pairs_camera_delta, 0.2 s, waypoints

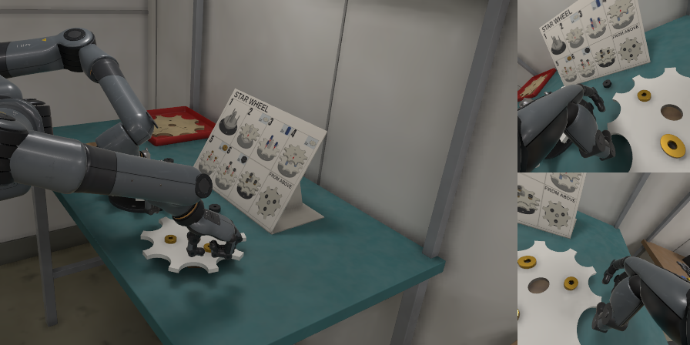R -98 176 1074, -13 82 55, 97 0 23, 21, tips 17 21 108, 26 72 109, 6 44 75, -13 40 67. L -236 91 1241, 6 94 32, -49 31 -82, 21, tips 17 -20 108, 26 -72 109, 6 -44 74, -13 -40 66. Base. Camera 1539, 9 -91 -41

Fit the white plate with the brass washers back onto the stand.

R: position x=+0 y=+4 z=+2 rotation rx=+0.2 ry=+0.1 rz=-0.1 grip=+1 thumb thumb_x=+0 thumb_y=-1 thumb_z=+0 index index_x=+0 index_y=+0 index_z=+0 middle middle_x=+0 middle_y=+0 middle_z=+0 ring ring_x=+0 ring_y=+0 ring_z=+0 | L: position x=+0 y=+3 z=+1 thumb thumb_x=+0 thumb_y=+0 thumb_z=+0 index index_x=+0 index_y=+0 index_z=+0 middle middle_x=+0 middle_y=-1 middle_z=-1 ring ring_x=+0 ring_y=+0 ring_z=+0 | base forward=+0 left=+0 turn_left=+0.0
